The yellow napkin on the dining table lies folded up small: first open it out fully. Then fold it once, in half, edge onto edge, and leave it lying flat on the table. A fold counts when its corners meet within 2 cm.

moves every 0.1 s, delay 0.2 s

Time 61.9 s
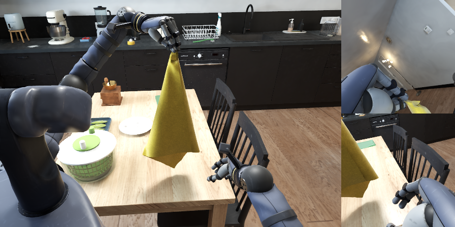C529 R536631388443574535553500585034t515522624i524572625m506571625r490540567l479539560e568623275 L505538429558574466445566551000t514459625i524451625m505453626r490457556l478459551e415573438

hold
hold
hold
hold
hold
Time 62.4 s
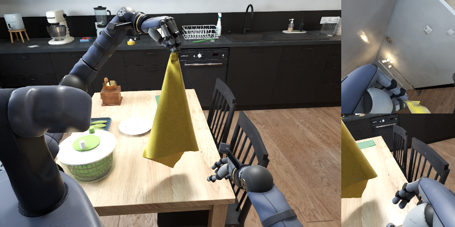C529 R536631388443574535553500585034t515522624i524572625m506571625r490540567l479539560e568623275 L505538429558574466445566551000t514459625i524451625m505453626r490457556l478459551e415573438

hold
hold
hold
hold
hold
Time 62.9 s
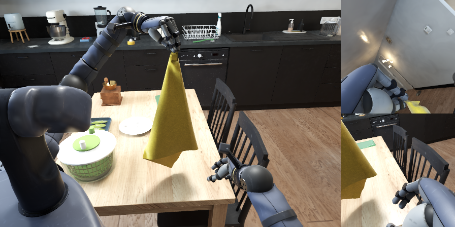C529 R536631388443574535553500585034t515522624i524572625m506571625r490540567l479539560e568623275 L505538429558574466445566551000t514459625i524451625m505453626r490457556l478459551e415573438

hold
hold
hold
hold
hold
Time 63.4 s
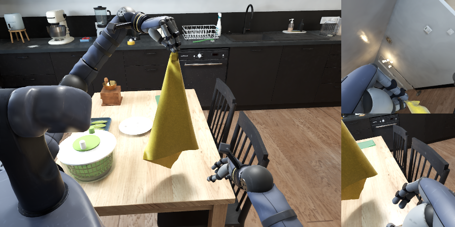C529 R536631388443574535553500585034t515522624i524572625m506571625r490540567l479539560e568623275 L505538429558574466445566551000t514459625i524451625m505453626r490457556l478459551e415573438

hold
hold
hold
hold
hold
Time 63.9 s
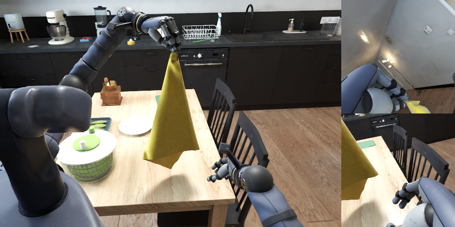C529 R536631388443574535553500585034t515522624i524572625m506571625r490540567l479539560e568623275 L505538429558574466445566551000t514459625i524451625m505453626r490457556l478459551e415573438

hold
hold
hold
hold
hold
